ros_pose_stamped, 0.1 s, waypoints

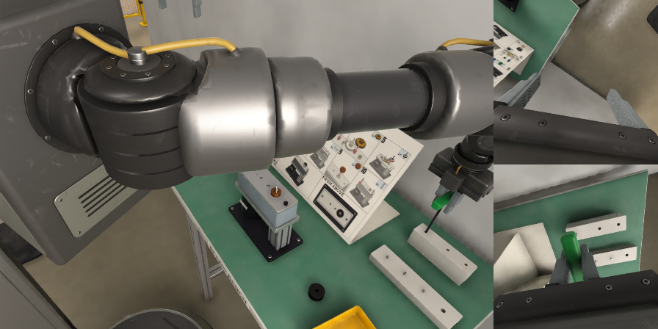R 561 -568 977, 0 0 -100, -40 -91 0, 17. L 582 188 1256, 0 0 -100, 0 100 0, 110. Base. Camera -92 -473 1554, 61 41 -68, 55 -83 0
right_pose: {position: {x: 0.5608, y: -0.5681, z: 0.9767}, orientation: {x: -0.978, y: 0.207, z: 0.002, w: 0.000}}
right_gripper: {position: 0.0172}
left_pose: {position: {x: 0.5825, y: 0.1879, z: 1.2565}, orientation: {x: 0.000, y: -1.000, z: 0.000, w: 0.000}}
left_gripper: {position: 0.1100}
base: {forward: 0.0000, left: 0.0000, turn_left: 0.000}

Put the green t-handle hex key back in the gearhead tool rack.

right_pose: {position: {x: 0.5609, y: -0.5679, z: 0.9690}, orientation: {x: -0.977, y: 0.215, z: 0.001, w: -0.001}}
right_gripper: {position: 0.0000}
left_pose: {position: {x: 0.5823, y: 0.1885, z: 1.2562}, orientation: {x: 0.000, y: -1.000, z: 0.000, w: 0.000}}
